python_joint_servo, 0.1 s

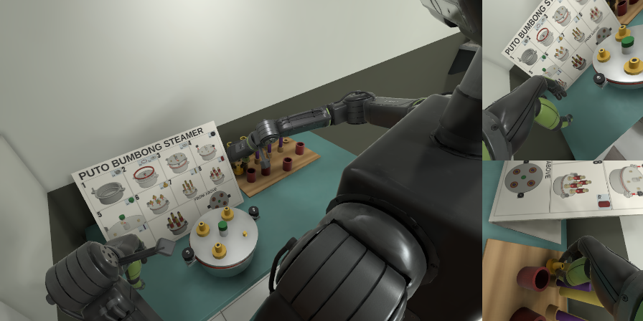R joints 68 31 -87 88 40 -48 12, 588 -91 869, 32 -25 -91, 62 79 0, 4, tips 16 33 124, 16 60 125, 7 45 63, -10 42 56, -22 42 51. L joints 9 25 33 127 50 -112 -21, 369 369 972, 0 0 -100, -93 36 0, 41, tips 15 -19 124, 23 -75 125, 6 -75 125, -10 -40 66, -22 -39 60. Torso joints 456. Base. Camera 11 356 1470, 61 -49 -62, -66 -75 -6
right.servo_j([1.179, 0.547, -1.517, 1.539, 0.691, -0.831, 0.217])
right.gripper.move(0.004)
right.move_thumb(0.016, 0.033, 0.124)
right.move_index(0.016, 0.060, 0.125)
right.move_middle(0.007, 0.045, 0.063)
right.move_ring(-0.010, 0.042, 0.056)
right.move_little(-0.022, 0.042, 0.051)
left.servo_j([0.159, 0.437, 0.579, 2.209, 0.869, -1.956, -0.369])
left.gripper.move(0.041)
left.move_thumb(0.015, -0.019, 0.124)
left.move_index(0.023, -0.075, 0.125)
left.move_middle(0.006, -0.075, 0.125)
left.move_ring(-0.010, -0.040, 0.066)
left.move_little(-0.022, -0.039, 0.060)
torso.move(0.456)
base.move(0.000, 0.000, 0.000)

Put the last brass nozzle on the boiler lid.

right.servo_j([1.196, 0.553, -1.510, 1.557, 0.710, -0.852, 0.212])
right.gripper.move(0.000)
right.move_thumb(0.016, 0.043, 0.121)
right.move_index(0.017, 0.052, 0.122)
right.move_little(-0.021, 0.042, 0.051)
left.move_index(0.023, -0.074, 0.125)
left.move_little(-0.021, -0.039, 0.060)
